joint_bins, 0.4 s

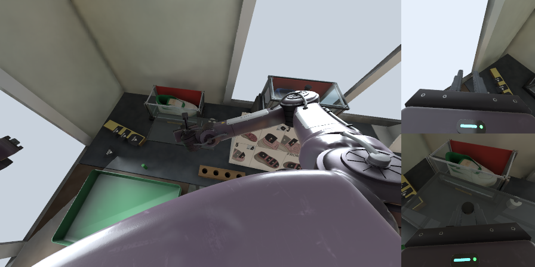R joints 60 40 -103 107 -3 -66 -77, 532 -84 1020, 76 0 -65, 0 -100 0, 27. L joints -2 32 35 119 -64 -56 -107, 524 474 1224, 77 28 -58, 34 -94 0, 24. Torso joints 930. Base. Camera 120 -23 1626, 49 -19 -85, -35 -94 0

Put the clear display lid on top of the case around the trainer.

115 124 200 110 59 143 134 0 128 128 127 127 129 128 128 56 128 128 128 128
